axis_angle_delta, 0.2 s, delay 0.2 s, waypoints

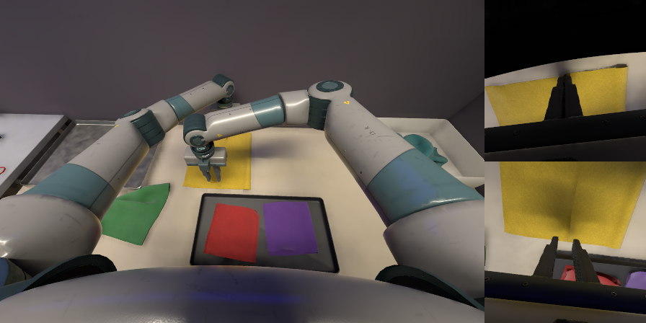R 455 124 66, 0 -4 -100, -1 -100 4, 28. L 743 94 18, 1 0 -100, -2 -100 0, 2. Base. Camera 129 3 661, 56 2 -83, 3 -100 0

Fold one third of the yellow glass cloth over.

right position: 0.0 0.0 -0.1; rotation: -1.00 0.05 0.07 0.5
left position: 0.0 -0.2 1.3; rotation: 0.39 -0.92 0.08 0.2; gripper: 0.1
base: 0.0 -0.1 0.0
